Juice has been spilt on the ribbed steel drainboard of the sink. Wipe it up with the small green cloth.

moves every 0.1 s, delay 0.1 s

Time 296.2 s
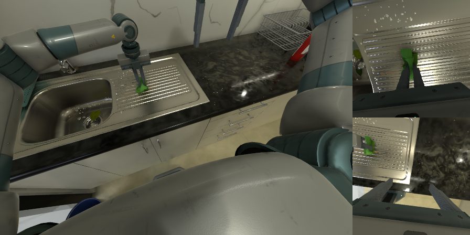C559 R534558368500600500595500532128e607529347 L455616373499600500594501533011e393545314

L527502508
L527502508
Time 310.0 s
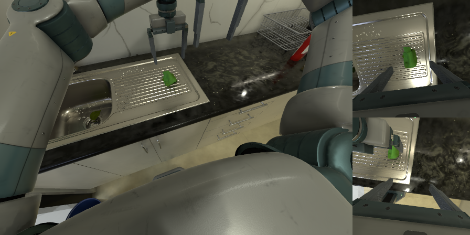C559 R535554369500600500594500534128e608524349 L493583387500600500594500533128e437526323

hold
hold
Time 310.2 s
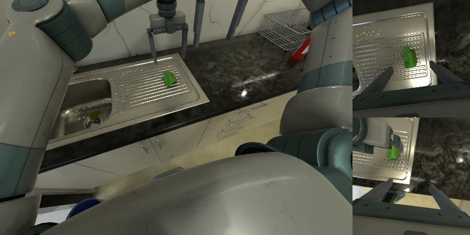C559 R535554369500600500594500534128e608524349 L493583387500600500594500533128e437526323

done
